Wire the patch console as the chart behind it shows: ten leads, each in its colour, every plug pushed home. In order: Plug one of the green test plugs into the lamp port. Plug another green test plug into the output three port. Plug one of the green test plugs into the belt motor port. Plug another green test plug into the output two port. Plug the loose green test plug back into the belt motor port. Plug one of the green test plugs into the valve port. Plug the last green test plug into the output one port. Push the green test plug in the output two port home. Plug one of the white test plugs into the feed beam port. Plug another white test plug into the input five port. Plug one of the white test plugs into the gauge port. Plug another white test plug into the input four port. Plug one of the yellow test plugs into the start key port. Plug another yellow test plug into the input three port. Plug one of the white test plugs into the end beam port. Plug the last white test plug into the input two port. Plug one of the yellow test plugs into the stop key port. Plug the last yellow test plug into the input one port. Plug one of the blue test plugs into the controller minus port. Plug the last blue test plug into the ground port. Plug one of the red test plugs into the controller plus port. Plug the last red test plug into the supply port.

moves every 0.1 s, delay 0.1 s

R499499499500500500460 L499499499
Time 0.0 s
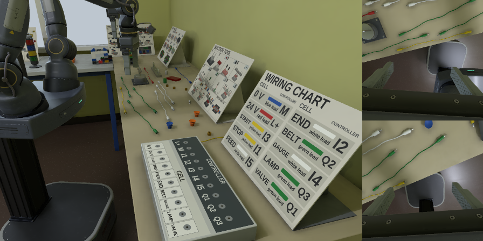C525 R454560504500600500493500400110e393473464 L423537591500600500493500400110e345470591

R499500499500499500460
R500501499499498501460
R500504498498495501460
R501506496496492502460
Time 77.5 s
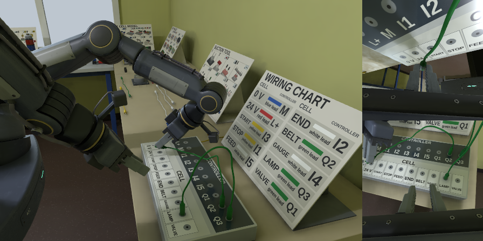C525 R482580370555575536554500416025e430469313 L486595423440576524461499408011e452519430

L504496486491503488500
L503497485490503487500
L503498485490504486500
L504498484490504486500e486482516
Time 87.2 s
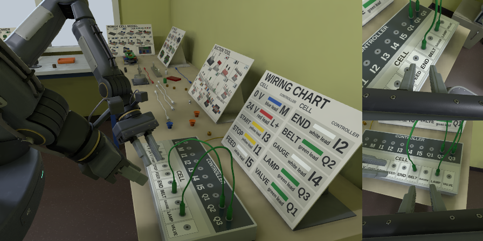C525 R482580363555575536554500416025e428469307 L483591397549571449428501431026e413494469

L487480512
L492485509e479511523
L494490506
L496496503
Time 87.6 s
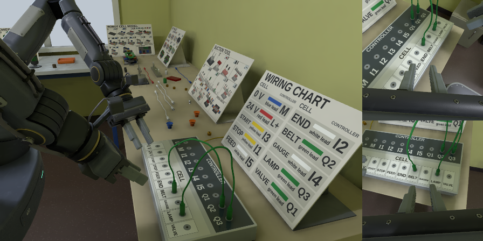C525 R482580363555575536554500416025e429469307 L479583402549571449428501431026e403497477

hold
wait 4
L500499499
hold
hold
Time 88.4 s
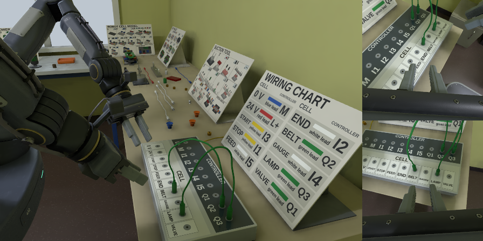C525 R482580363555575536554500416025e429469307 L478582403549571449428500431026e403497478

hold
B500501500
B500504500
B500510500
B500516500
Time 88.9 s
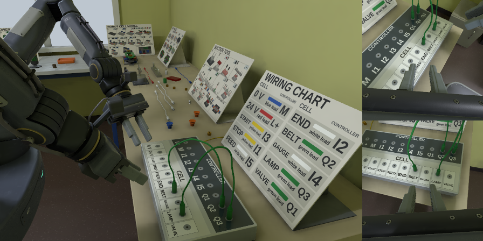C525 R482580364555575536554500416025e428469309 L478582404549571449428501431026e402497480

B500521500
B500525500
B500530500
B500536500
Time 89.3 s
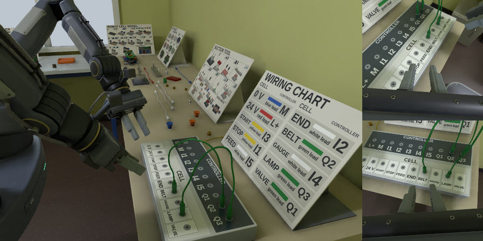C525 R479580374555575536554500416025e425469319 L475582414549571449428501431026e400497489

B499541500
B499545500
B500549500
B500553500
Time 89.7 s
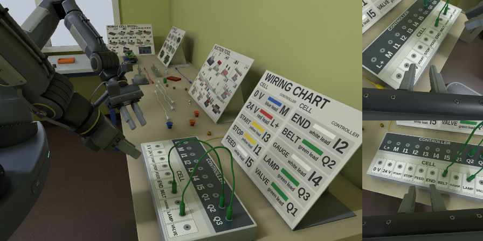C525 R475580389555575536554500416025e421469331 L470582429549571449428501431026e396497502

B499557500
B499561500
B500564500
B500568500
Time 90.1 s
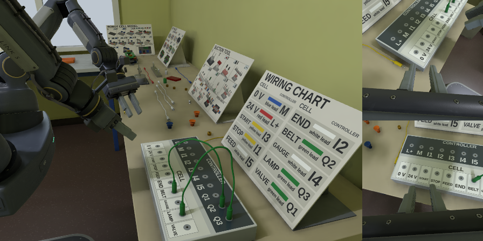C525 R468580413555575536554500416025e415469354 L464582452549571449428501431026e389497524

B499569500
B499573500
B500575500
B500576500
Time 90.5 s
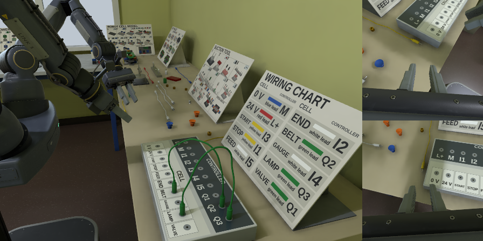C525 R459580445555575536554500416025e405469389 L454582484549571449428501431026e379497560

B499577500
B499578500
B500578500
B500580500
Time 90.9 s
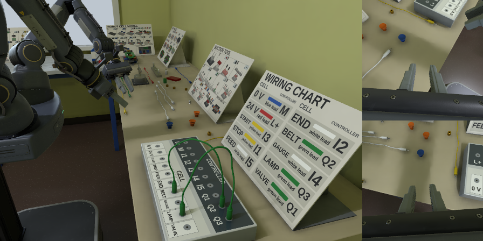C525 R451580471555575536554500416025e398469412 L447582511549571449428501431026e373497582

B499579500
B499578500
B499578500
B500575500
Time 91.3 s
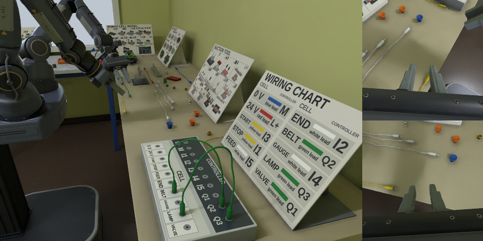C525 R441580507555575536554500416025e387469451 L436582547549571449428500431026e361497622

B500574500
B500571500
B499568500
B499567499
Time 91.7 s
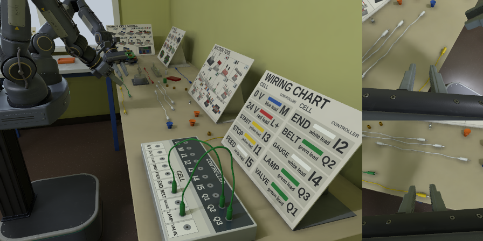C525 R433580535555575536554500416025e379469480 L428583575549571449428500431026e353497650

B499564500
B500559500
B500556500
B500553500
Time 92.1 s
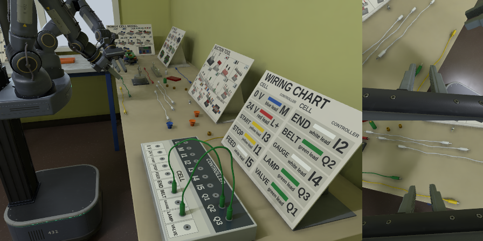C525 R425580560556575536554500416025e372469504 L421582599549571449427500431026e346497675

B499547500
B499543500
B500539500
B500535500
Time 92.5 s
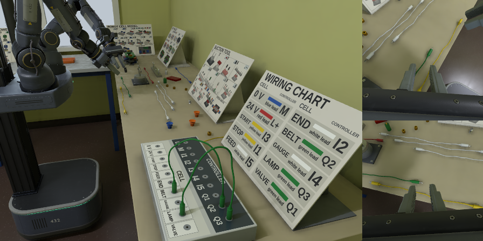C525 R420580577556575536554500416025e366469522 L416582617549571449427500431026e341497692

B500529500
B500524500
B500519500
B500513500
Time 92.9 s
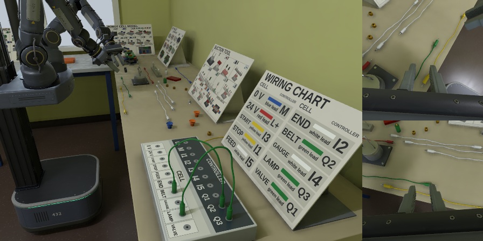C525 R417580588556575536554500416025e364469532 L413582627549571449427500431026e338497702

B500508500
hold
hold
hold
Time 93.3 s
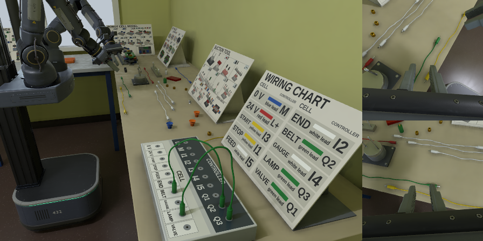C525 R417580590556575536554500416025e363469534 L413583629549571449427500431026e338497705

hold
hold
L499499503501501501500
L498499506503502502500
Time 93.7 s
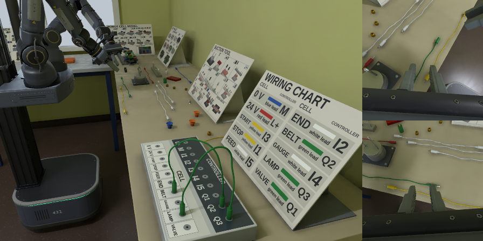C525 R417580589555575536554500416025e363469534 L413583629549571449427500431026e338497704

L496500513505503503500
L494502518508504504500
R499500500499499500500 L493502524510506505500
R500501500497498501500 L492501526511507506500
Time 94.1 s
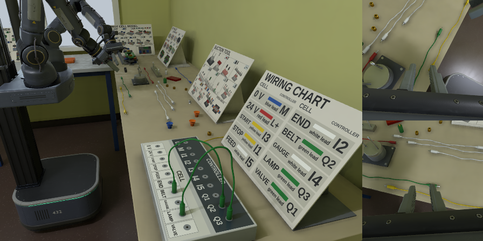C525 R417580589555575536555500416025e363469534 L411583637541579454423503436026e334501709

R501504500493496502500 L493501527511507507500
R502506500490494503500 L493501528512507507500
R502508500489493505500 L493500529512507507500
R501509500487492505500 L492499530512507507500e498499500
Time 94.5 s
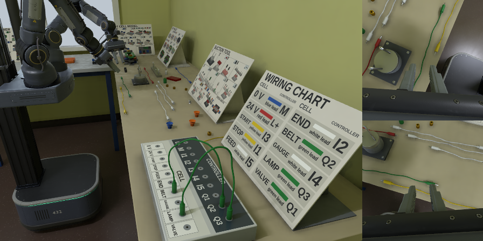C525 R418582590550580531560493420025e362468539 L408584647530588463417505444026e332501710

R501508500487491505500 L492499529512507508500
R503507500486491504500 L492501529512507508500
R504506499486492504500e476510573 L492502528512507507500
R503506498486492504500 L492502529512507507500
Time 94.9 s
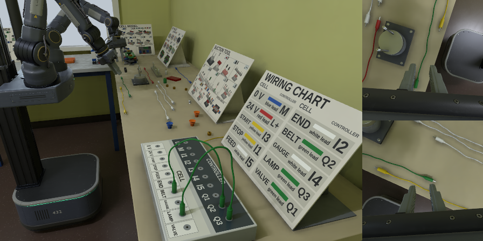C525 R419586590540590519571483432025e353468569 L405584661515596477411504455026e332500709

R503506498486491505500 L492501529512507507500
R503507498486491505500 L493500528512507507500
R503508498486492505500e493522543 L494499525511507506500
R503508499486492505500 L495498522510506505500
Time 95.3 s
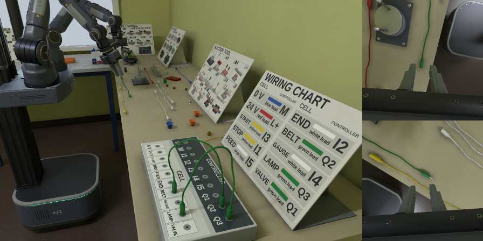C525 R420589590532595505581476446025e348476589 L402584673504600492407501465026e333498707

R503507499486492505500 L496498515507504504500
R504507498486491505500 L497498510505502502500
R504507498487491504500
R503507498487491505500
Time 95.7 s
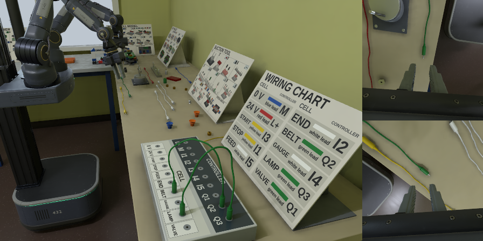C525 R422592590526596489588472462025e347485602 L401584678500600500405500468026e333497707

R503507498487491505500
R504506498486491505500
R504506498486492505500
R504505497487492505500e501524520
